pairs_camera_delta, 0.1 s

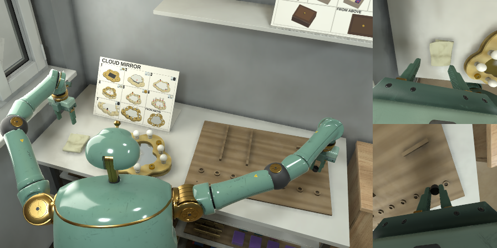R 526 176 1431, -2 76 65, 89 30 -33, 21. L -540 -23 1589, -1 76 65, 92 27 -30, 70. Base. Camera 1163, 2 -76 -65

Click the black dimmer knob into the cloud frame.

R: position x=-23 y=-3 z=+1 rotation rx=-0.1 ry=-0.5 rz=-0.3 grip=-6 | L: position x=+0 y=+0 z=+0 | base forward=+0 left=+0 turn_left=+0.0
